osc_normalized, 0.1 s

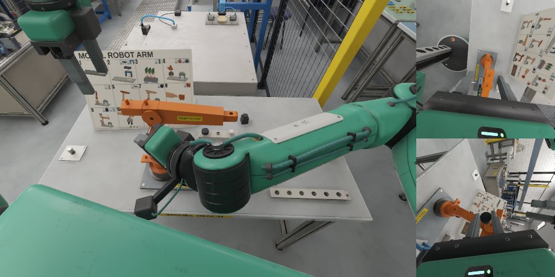R 315 215 297, 34 83 -44, -2 47 88, 26. L 371 328 402, 0 0 -100, 97 25 0, 58. Base. Head 17 52. Camera 126 25 623, 59 18 -79, 29 -96 0

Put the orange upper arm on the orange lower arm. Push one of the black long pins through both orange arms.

[0.012, 0.012, -0.006, -0.007, -0.048, 0.006, 1.00, 0.000, 0.000, 0.000, 0.000, 0.000, 0.000, -0.05, 0.000, 0.000, 0.000, 0.000, 0.000]
